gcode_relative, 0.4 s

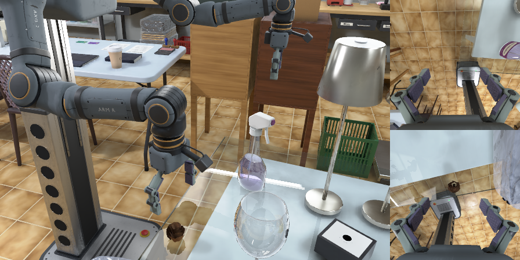R 488 -356 141, 2 5 -100, -34 -94 -5, 106. L 641 216 260, 0 0 -100, 0 -100 0, 106. Camera 711 -912 636, -26 84 -48, 95 30 0

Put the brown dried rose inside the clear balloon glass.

T1 G91 G1 X-1.9 Y5.0 Z-7.6 A-0.8 B0.8 C1.4 S106.0
